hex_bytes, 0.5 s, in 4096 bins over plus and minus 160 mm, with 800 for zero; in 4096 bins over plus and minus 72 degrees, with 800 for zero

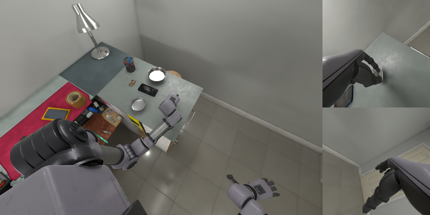R 520 750 -109, 51 84 -21, 82 -40 40, 96, tips 15 -12 123, 26 105 124, 5 106 125, -16 106 122, -40 102 103. L 85 734 378, -7 99 14, -53 8 -84, 37, tips 16 -37 125, 22 -64 126, 5 -115 124, -11 -40 66, -27 -38 59. Base. Camera 967, 0 90 44, 100 0 0

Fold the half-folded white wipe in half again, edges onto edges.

8008008008008008000008008008008008008008008008008008008008008008008007FE7F77F88027F89EA800800800800800800800800800800800800800800800800800800
